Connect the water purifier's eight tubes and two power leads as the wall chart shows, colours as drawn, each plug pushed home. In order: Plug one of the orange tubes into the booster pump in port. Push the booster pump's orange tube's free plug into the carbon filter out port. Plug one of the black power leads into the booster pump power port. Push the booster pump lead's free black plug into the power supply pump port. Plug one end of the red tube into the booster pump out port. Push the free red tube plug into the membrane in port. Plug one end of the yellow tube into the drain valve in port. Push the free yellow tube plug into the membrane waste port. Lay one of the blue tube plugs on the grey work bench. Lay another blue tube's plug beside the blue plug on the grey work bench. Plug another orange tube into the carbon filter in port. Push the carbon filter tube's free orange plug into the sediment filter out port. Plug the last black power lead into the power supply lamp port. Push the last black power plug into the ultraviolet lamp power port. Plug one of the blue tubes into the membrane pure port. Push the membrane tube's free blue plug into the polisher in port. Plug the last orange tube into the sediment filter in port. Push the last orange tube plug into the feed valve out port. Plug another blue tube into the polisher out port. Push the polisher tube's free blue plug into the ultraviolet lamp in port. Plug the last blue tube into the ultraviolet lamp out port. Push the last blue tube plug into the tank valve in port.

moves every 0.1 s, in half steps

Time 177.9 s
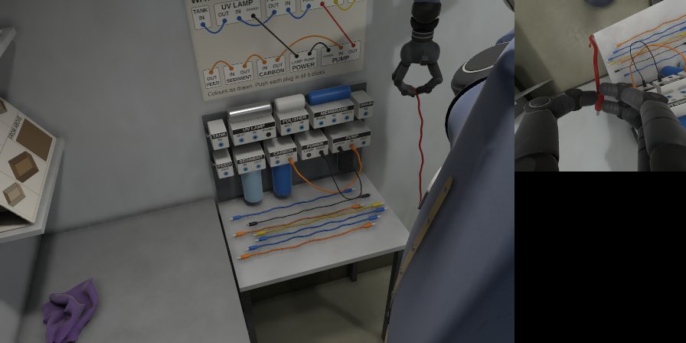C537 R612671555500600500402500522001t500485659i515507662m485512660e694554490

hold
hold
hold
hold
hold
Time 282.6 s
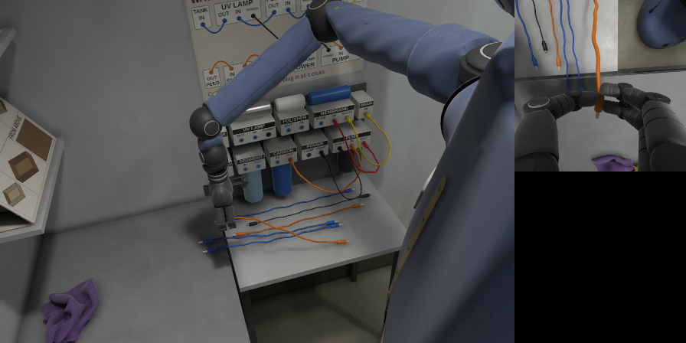C537 R455733490502600498510498400003t500486656i515508661m485514660e541598532

R470378481502514496500e481444496
R467378488502518496500
R460380497504524495500
R455384504504528495500
R452392511503532498500e466430479
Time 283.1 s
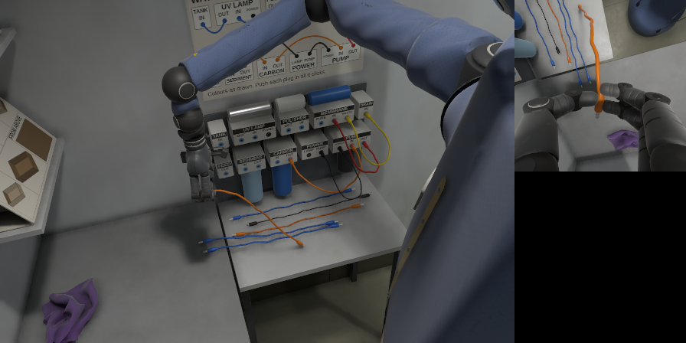C537 R445702490504600500488501401003t500486656i515508661m485514660e536583530

R454400517503534498500e460400470
R463410523505532497500e464388466
R476422534505528497500e481412474
R510458543504526500500e516462499
R545498554504526500500e544504522
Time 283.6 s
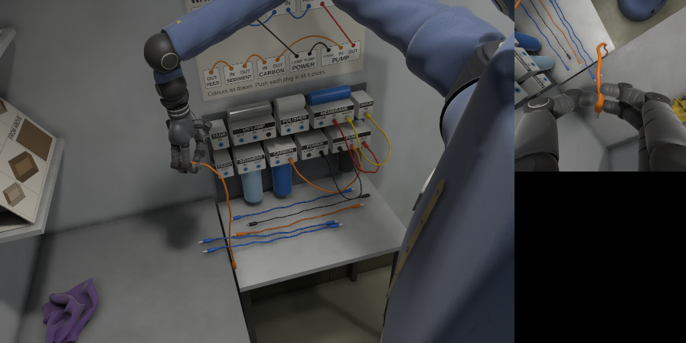C537 R440685499505600503461505408003t500486656i515508661m485514660e533560525

R571526557504528500500e557524531
R579534555504528500500e562530532
R582542553504530500500e564534531
R586548555504532500500e571536531
R588550558506532499500e576540531
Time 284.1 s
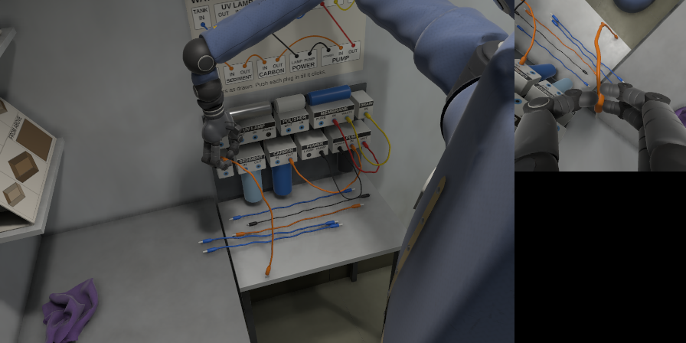C537 R462697516506600505436508423003t500486656i515508661m485514660e552567534

R584550559506532499500e574548527
R581556558506532501500
R578564557506532501500
R575568557506532501500
R572574554506532501500
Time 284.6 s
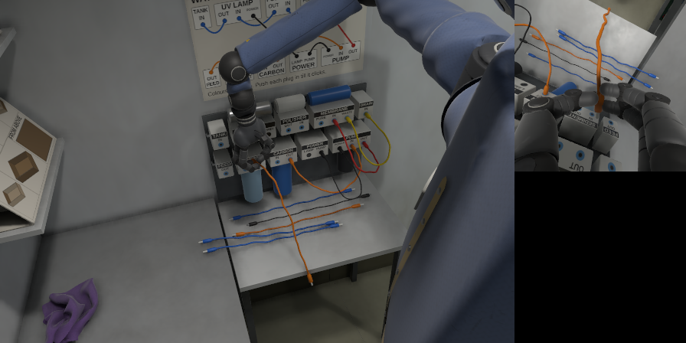C537 R484714533508599507416510447002t500486656i515508661m485514660e571579540

R568578557506532501500e546540509
R566578558506532501500e542538507
R564574557506528501500e544536506
R560568555504524502500e538538505
R541550555504518502500
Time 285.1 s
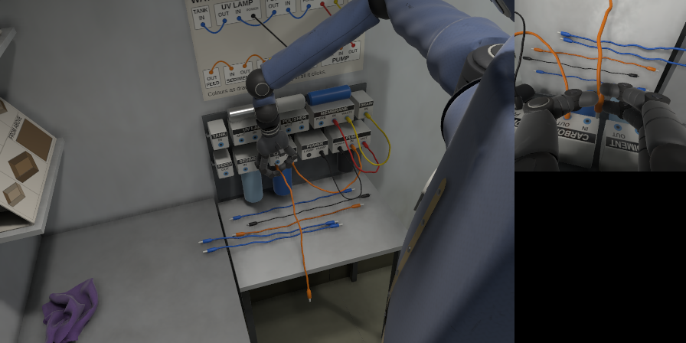C537 R501735549509599508405511471002t500486656i515508661m485514660e583589542

R526538552504512502500
R510524543e509534499
R498510534501502502500
R498502520
hold
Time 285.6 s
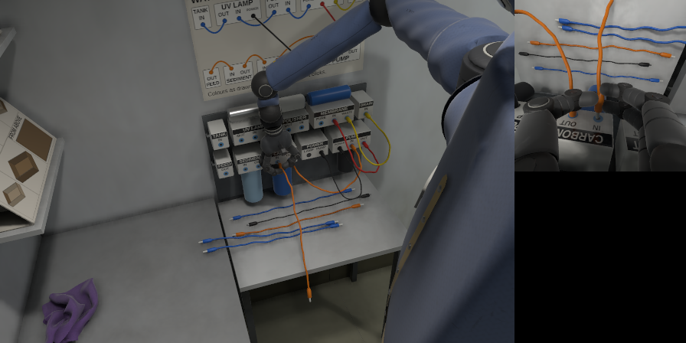C537 R502741559509599509404511475002t500486656i515508661m485514660e585595542

hold
hold
hold
hold
hold
